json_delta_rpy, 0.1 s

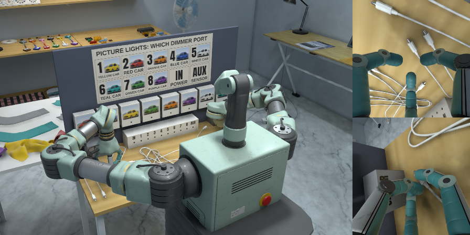R 627 -477 35, 40 -65 -64, -34 55 -77, 13, tips 0 13 127, 13 8 147, -13 8 146. L 515 213 67, 0 0 -100, 66 75 0, 31, tips 0 24 133, 20 -12 133, -20 -12 133. Base. Camera -626 583 924, 76 -45 -47, -51 -86 0

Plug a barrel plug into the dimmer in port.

{"right": {"position": {"x": -0.4, "y": 0.0, "z": -1.3}, "rotation": {"roll": -0.1, "pitch": -0.2, "yaw": 0.0}, "thumb": {"thumb_x": 0.0, "thumb_y": 0.9, "thumb_z": -2.1}}}
